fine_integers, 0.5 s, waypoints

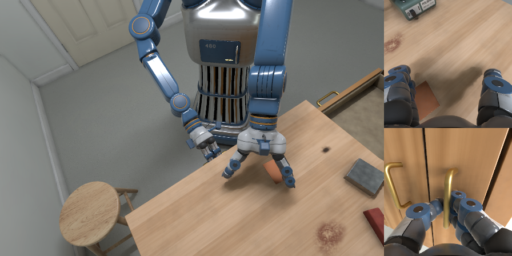R 705 69 47, 67 66 -34, 25 24 94, 0, tips 0 -14 117, 15 9 120, -15 9 120. L 783 192 192, 70 6 -71, 9 -100 0, 115, tips 0 72 116, 15 -71 117, -15 -71 117. Camera 976 131 705, -49 -21 -85, -22 97 -11
70502,6946,4654,8724,20937,14630,0,0,-1359,11653,1527,876,11997,-1540,900,12007,78321,19159,19163,-28678,-1234,-11889,11460,0,7196,11558,1522,-7066,11729,-1518,-7065,11729

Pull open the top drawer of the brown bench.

65123,1347,4659,8726,20942,14640,0,0,647,10031,1533,-940,10877,-1550,-1033,10888,77998,19672,17575,-28673,-1230,-11891,11460,0,7197,11558,1522,-7067,11728,-1518,-7066,11728
